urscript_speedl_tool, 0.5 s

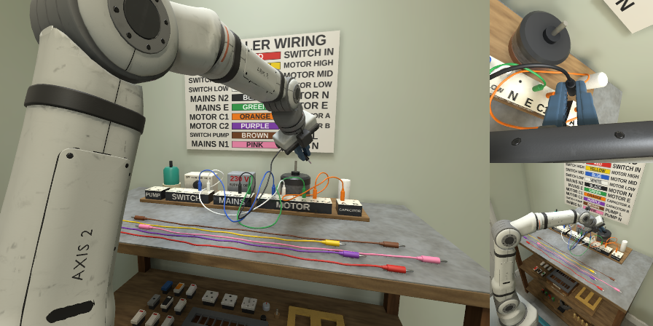R 170 69 694, 41 65 64, 75 -63 17, 10. Camera 248, 0 14 99, 100 0 0

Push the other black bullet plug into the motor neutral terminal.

speedl(in_tool([0.040, -0.010, 0.018, 0.32, 0.16, 0.63]), a=5)
rq_move(255)
